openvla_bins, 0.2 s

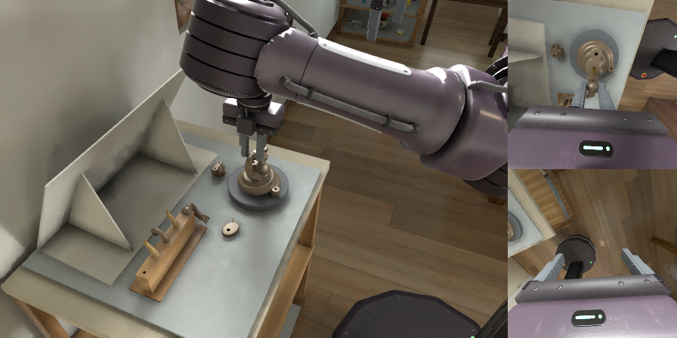R 308 -336 977, 1 72 70, 67 -52 53, 110. L -3 -35 868, -2 74 68, 93 27 -27, 22. Base. Camera 731, -1 -72 -70

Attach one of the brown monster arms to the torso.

128 128 128 128 128 128 255 128 130 130 128 128 128 32 128 128 128
